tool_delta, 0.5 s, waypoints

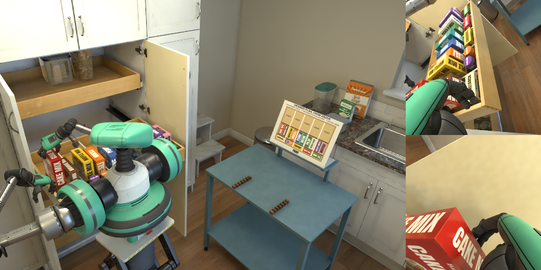R -765 994 1449, -33 87 36, -74 0 -67, 46, tips 15 15 124, 23 76 125, 6 76 125, -10 43 56, -22 42 51. L -680 1018 1152, -18 98 10, -48 0 -87, 61, tips 15 -9 125, 24 -85 126, 6 -85 125, -10 -40 66, -22 -39 60. Base. Camera 2153, 2 50 86, 100 -4 0

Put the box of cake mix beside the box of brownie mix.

R533500558502498501486t504544485i498477494m499478492r500500500l500500500 L500500500t500500500i499499500r500500500l500500500 B500500501
